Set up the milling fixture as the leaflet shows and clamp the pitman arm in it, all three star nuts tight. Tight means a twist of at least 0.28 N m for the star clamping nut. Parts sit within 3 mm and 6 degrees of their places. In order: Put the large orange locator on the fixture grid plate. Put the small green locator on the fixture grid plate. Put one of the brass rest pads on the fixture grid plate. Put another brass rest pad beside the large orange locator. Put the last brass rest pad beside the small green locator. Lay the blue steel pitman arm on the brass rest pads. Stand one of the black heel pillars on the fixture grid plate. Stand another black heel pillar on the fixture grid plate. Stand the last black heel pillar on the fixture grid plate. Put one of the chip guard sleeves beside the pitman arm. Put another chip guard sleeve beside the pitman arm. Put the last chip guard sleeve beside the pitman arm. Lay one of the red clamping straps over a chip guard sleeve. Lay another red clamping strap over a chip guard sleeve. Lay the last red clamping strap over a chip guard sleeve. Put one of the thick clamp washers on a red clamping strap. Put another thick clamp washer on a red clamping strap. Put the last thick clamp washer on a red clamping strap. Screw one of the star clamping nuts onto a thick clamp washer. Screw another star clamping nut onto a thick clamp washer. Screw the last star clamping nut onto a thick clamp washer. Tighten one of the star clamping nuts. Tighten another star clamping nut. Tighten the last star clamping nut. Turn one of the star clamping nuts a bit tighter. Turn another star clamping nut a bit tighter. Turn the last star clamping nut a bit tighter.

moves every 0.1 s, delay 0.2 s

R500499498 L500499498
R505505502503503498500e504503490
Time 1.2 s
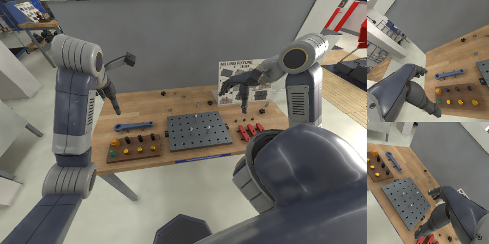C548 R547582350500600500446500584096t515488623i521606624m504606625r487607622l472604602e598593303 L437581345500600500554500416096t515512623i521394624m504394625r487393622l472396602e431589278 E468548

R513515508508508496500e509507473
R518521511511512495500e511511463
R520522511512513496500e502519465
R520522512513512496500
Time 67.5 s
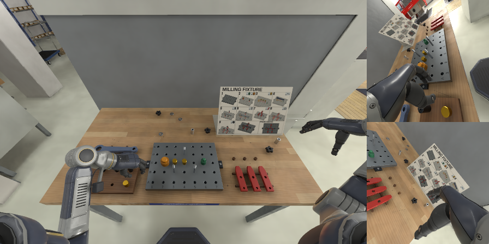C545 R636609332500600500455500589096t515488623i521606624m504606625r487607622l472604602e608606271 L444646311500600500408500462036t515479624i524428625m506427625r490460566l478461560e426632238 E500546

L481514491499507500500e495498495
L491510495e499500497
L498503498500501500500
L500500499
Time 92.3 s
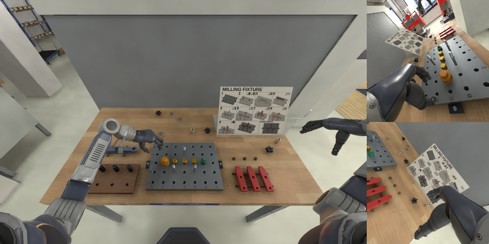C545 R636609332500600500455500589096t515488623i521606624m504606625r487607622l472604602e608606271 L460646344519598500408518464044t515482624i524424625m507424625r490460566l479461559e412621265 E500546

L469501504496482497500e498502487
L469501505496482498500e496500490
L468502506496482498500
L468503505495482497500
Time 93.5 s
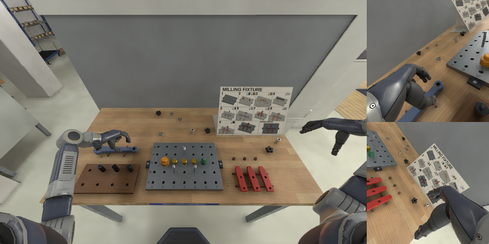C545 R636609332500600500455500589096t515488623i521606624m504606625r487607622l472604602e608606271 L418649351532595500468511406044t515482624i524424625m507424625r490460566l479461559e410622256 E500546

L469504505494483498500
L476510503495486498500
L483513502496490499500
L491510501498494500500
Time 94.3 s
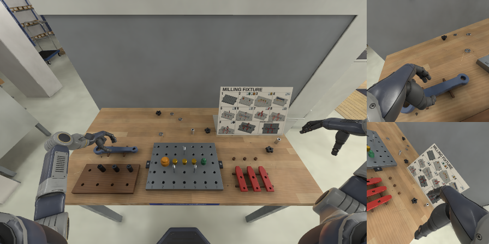C545 R636609332500600500455500589096t515488623i521606624m504606625r487607622l472604602e608606271 L402654354538593500502499400044t515482624i524424625m507424625r490460566l479461559e408621257 E500546

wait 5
L500500500
hold
L500499499
hold
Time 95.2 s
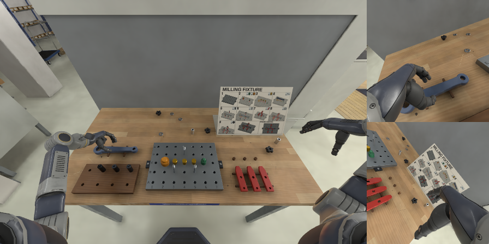C545 R636609332500600500455500589096t515488623i521606624m504606625r487607622l472604602e608606271 L402654355538593500501499400044t515482624i524424625m507424625r490460566l479461559e408621257 E500546

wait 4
L500506499501500500500
L499513499
L499516499
L499516499
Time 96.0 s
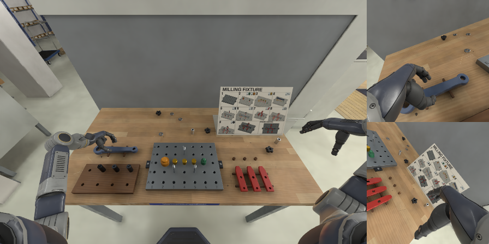C545 R636609332500600500455500589096t515488623i521606624m504606625r487607622l472604602e608606271 L402656354538593501501500400044t515482624i524424625m507424625r490460566l479461559e409621257 E500546

L500514499
L500510500
L499505500
L499501499
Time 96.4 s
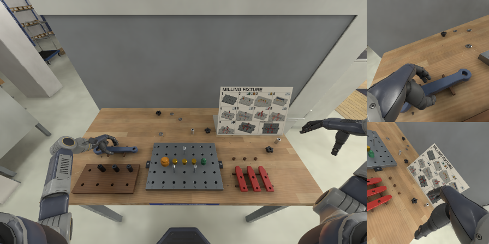C545 R636609332500600500455500589096t515488623i521606624m504606625r487607622l472604602e608606271 L402663355538593501501500400044t515482624i524424625m507424625r490460566l479461559e410622257 E500546

hold
hold
Lt500496500i500504500m500504500
Lt500495500i500505500m500505500
Li500505500
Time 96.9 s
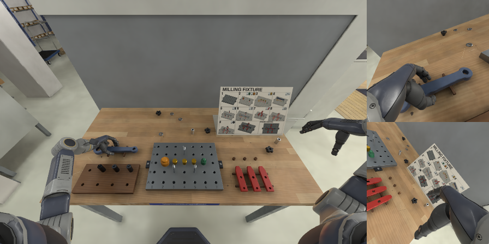C545 R636609332500600500455500589096t515488623i521606624m504606625r487607622l472604602e608606271 L402663355538593501501500400043t515482624i524424625m507424625r490460566l479461559e410622257 E500546

Lt500496500i500505500m500505500
Li500505500m500505500
Lt500501500i500505500m500505500
Lt500502500i500505500m500505500
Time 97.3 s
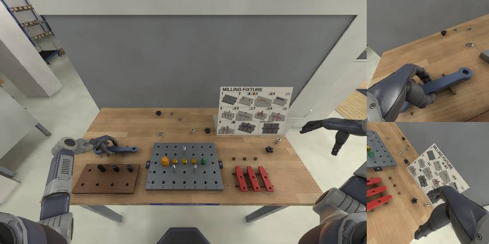C545 R636609332500600500455500589096t515488623i521606624m504606625r487607622l472604602e608606271 L402663355538593501501500400032t515477624i524430625m507430625r490460566l479461559e410622257 E500546

Li500505500m500505500
Li500506500m499500500
Lt501493499i499504499m499503499
Lt502478495i498509496m499509496r500500497l500500498
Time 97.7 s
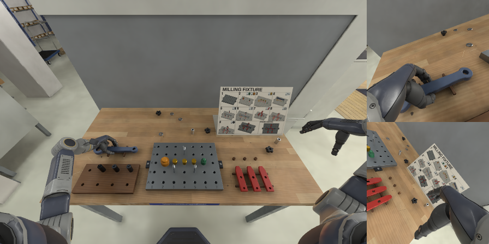C545 R636609332500600500455500589096t515488623i521606624m504606625r487607622l472604602e608606271 L402663355538593501501500400029t515479624i524435626m507435626r490460566l479461559e410622257 E500546

Lt504467489i497516493m500516493
Lt504466487i498518493m500517492r500500497l501500497
Lt504466487i498519493m499518492r500500497
Lr500500497l501499498
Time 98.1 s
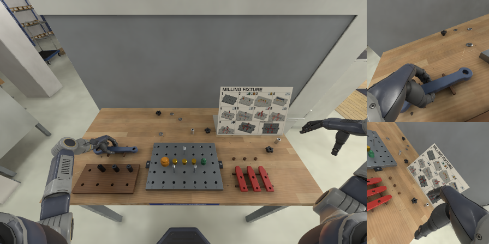C545 R636609332500600500455500589096t515488623i521606624m504606625r487607622l472604602e608606271 L402664355538593501501500400024t515475624i523436625m507436625r490460563l479461557e410622257 E500546

Lr500500497l500500498
Lr500500497l500500498
hold
Lt503466487r500499497l500499498
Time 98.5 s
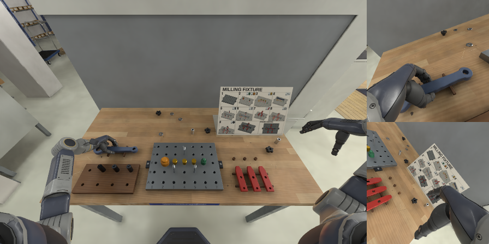C545 R636609332500600500455500589096t515488623i521606624m504606625r487607622l472604602e608606271 L402664355538593501501500400024t515475624i524436625m506436625r490460559l479461554e410622257 E500546

hold
L500498498
L500489496r499499499l500499499
L500479492e495498494
L499469480
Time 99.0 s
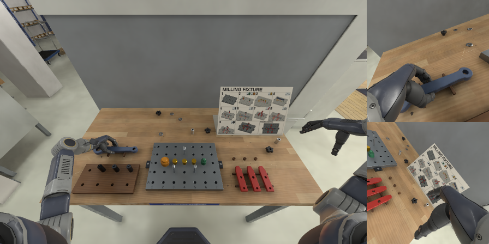C545 R636609332500600500455500589096t515488623i521606624m504606625r487607622l472604602e608606270 L402663354537593500501500400024t514475624i524436625m506435625r490459557l479460552e410622256 E500546

L502464466t506466487r500499499l500499499
L520468465
L540474473
L554483483
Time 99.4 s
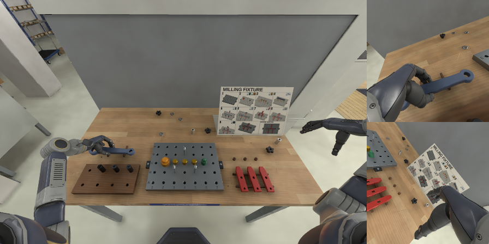C545 R636609332500600500455500589096t515488623i521606624m504606625r487607622l472604602e609606270 L404652344537593501502500400024t512475624i524437625m506435625r490458556l478458551e414626247 E500546

L557489491
L558492494e526510493
L556491495t507465486r500499500e523508494
L555491495e521507496
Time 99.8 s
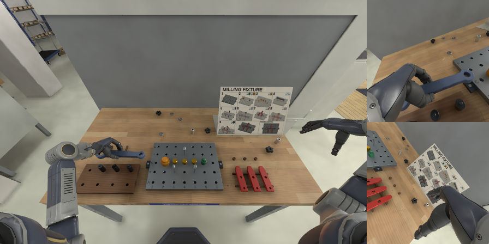C545 R636609332500600500455500589096t515488623i521606624m504606625r487607622l472604602e608606270 L426647338537593501502500400024t513475624i524437625m506436625r490458556l478458551e427632243 E500546

L554492495e518505498
L554493496e515504499
L553494497e510502500
L554493496e503501503
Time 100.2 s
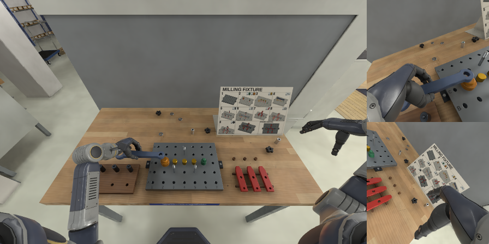C545 R636609332500600500455500589096t515488623i521606624m504606625r487607622l472604602e608606271 L450645337537593501502500400024t513475624i524437625m506436625r490457556l478458551e437634242 E500546

L553490496e496499508
L553490495e490498514
L552491496e487497521
L549494496e487496526
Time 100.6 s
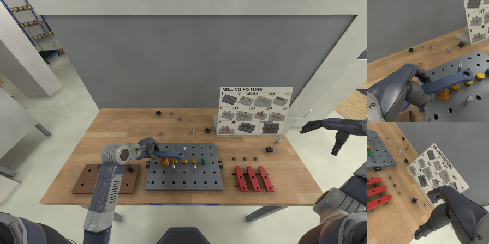C545 R636609332500600500455500589096t515488623i521606624m504606625r487607622l472604602e608606270 L474643336537593501501500400024t513475624i524437625m506436625r490457556l478458551e437634244 E500546

L543497497e490495527
L529508497e498498512
L514517498e505502496
L503513498t507465486i497517494e505503493
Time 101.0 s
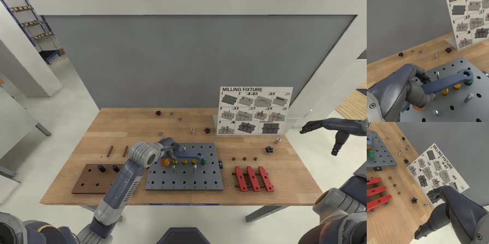C545 R636609332500600500455500589096t515488623i521606624m504606625r487607622l472604602e608606270 L495643335537593501501500400024t514475624i524437625m506436625r490457556l478458551e434633253 E500546

Le501501498
hold
L498496499
hold
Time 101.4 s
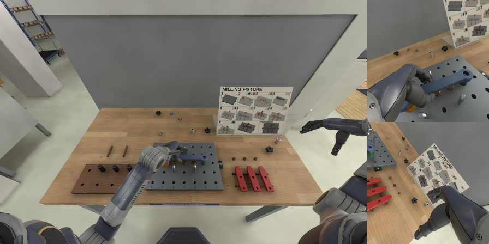C545 R636609332500600500455500589096t515488623i521606624m504606625r487607622l472604602e608606270 L497648335537593501501500400024t514475624i524437625m506436625r490457556l478458551e436634250 E500546

hold
hold
hold
hold
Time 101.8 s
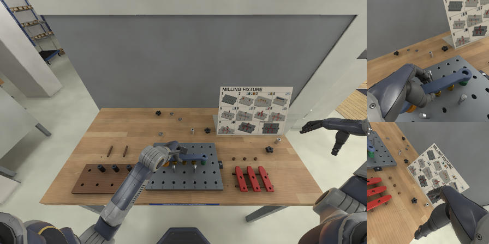C545 R636609332500600500455500589096t515488623i521606624m504606625r487607622l472604602e608606270 L497648335537593501501500400024t515475624i523437625m506436625r490457556l478458551e436634250 E500546

L497496498
hold
hold
hold
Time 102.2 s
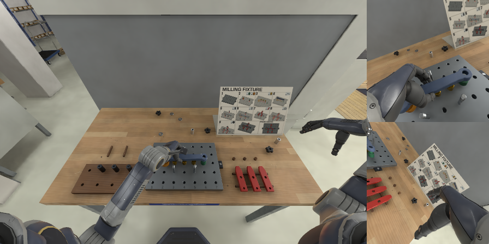C545 R636609332500600500455500589096t515488623i521606624m504606625r487607622l472604602e608606270 L497648335537593501501500400024t515475624i523437625m506436625r490457556l478458551e436634250 E500546

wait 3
L501495498500500499500
L503494498501500498500
L501495498
L499498498
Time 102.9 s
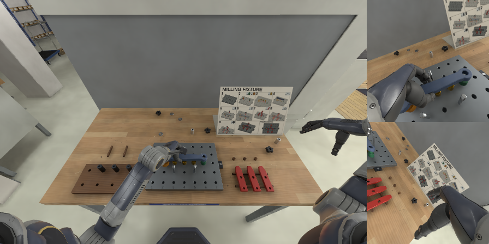C545 R636609332500600500455500589096t515488623i521606624m504606625r487607622l472604602e608606270 L498648335538592501501500400024t515475624i523437625m506436625r490457556l478458551e436634250 E500546

L498500498
L498500498
L499500498
L499500498
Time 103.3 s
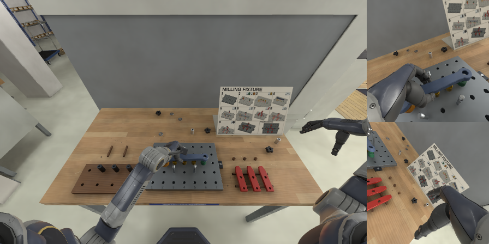C545 R636609332500600500455500589096t515488623i521606624m504606625r487607622l472604602e608606270 L498649335539592501501501400024t515475624i523437625m506436625r490457556l478458551e437634249 E500546

L499501498
L499502499
L499502498
L499504498
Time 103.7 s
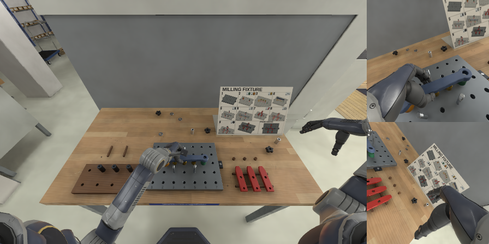C545 R636609332500600500455500589096t515488623i521606624m504606625r487607622l472604602e608606270 L499650335539592501501501400024t515475624i523437625m506436625r490457556l478458551e438634247 E500546

L500505498
L500503498
L500503498
Lt504465486
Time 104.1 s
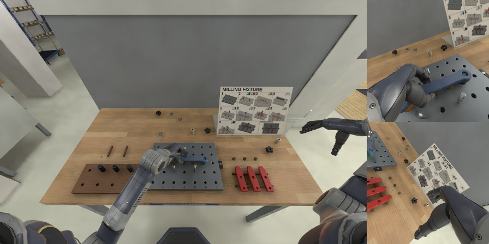C545 R636609332500600500455500589096t515488623i521606624m504606625r487607622l472604602e608606271 L499652335539592502501501400024t515475624i523437625m506436625r490457556l478458551e439635246 E500546

hold
hold
hold
L500499498t504473492i498513496m500514494
